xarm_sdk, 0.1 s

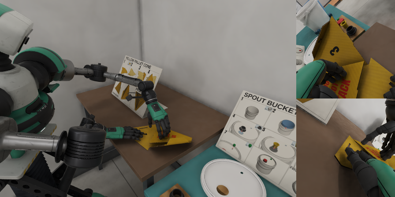R 361 151 782, 28 7 -96, 92 24 29, 27, tips 56 104 74, 26 141 99, 4 152 103, -18 143 100, -40 122 85. L 522 142 858, 0 0 -100, -47 88 0, 86, tips 15 4 124, 21 -97 125, 4 -97 125, -12 -97 122, -28 -98 106. Base. Camera 483 -536 1392, 1 89 -46, 100 -4 -4
right.set_servo_cartesian([361.0, 150.7, 781.8, 163.0, 0.0, 104.8])
right.set_gripper_position(242)
right.move_thumb(55.5, 104.1, 74.2)
right.move_index(26.4, 140.9, 99.0)
right.move_middle(4.0, 151.9, 103.5)
right.move_ring(-18.0, 142.6, 99.8)
right.move_little(-39.6, 122.3, 85.0)
left.set_servo_cartesian([522.0, 142.4, 857.5, 179.8, 0.0, -152.2])
left.set_gripper_position(760)
left.move_thumb(15.0, 3.8, 124.4)
left.move_index(21.1, -97.1, 125.4)
left.move_middle(4.1, -97.0, 125.0)
left.move_ring(-12.4, -97.4, 122.0)
left.move_little(-28.1, -98.0, 105.7)
base.move(0.0, 0.0, 0.0)

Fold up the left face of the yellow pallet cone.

right.set_servo_cartesian([357.1, 149.3, 770.5, 166.7, -0.3, 105.0])
right.set_gripper_position(108)
right.move_thumb(55.7, 104.6, 74.4)
right.move_index(26.4, 137.9, 103.0)
right.move_middle(4.0, 127.9, 122.5)
right.move_ring(-17.0, 139.6, 102.8)
right.move_little(-39.7, 122.3, 84.9)
left.set_servo_cartesian([524.4, 142.3, 848.2, 179.8, 0.0, -154.5])
left.move_thumb(15.0, 3.8, 124.0)
left.move_index(21.6, -97.2, 125.4)
left.move_middle(4.1, -96.7, 125.0)
left.move_ring(-12.4, -97.3, 121.9)
left.move_little(-28.0, -98.0, 105.3)
